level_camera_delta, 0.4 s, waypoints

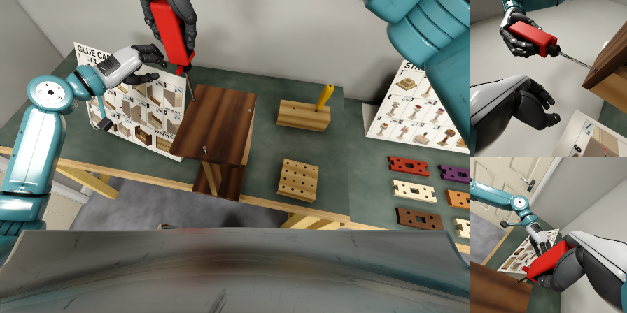R -111 235 370, -1 100 0, -90 -1 44, 35, tips 9 20 123, 20 68 125, 4 71 126. L -196 356 439, 42 65 63, -62 72 -32, 21, tips 15 -29 124, 21 -64 126, 4 -65 125. Base. Head 0 62. Camera 1477, 0 88 47, 100 0 0

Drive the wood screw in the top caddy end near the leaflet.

R501511501500501499485t511547480i500468486m500479492 L500501501500500500501t500501500i500500500m500500500 B500500500
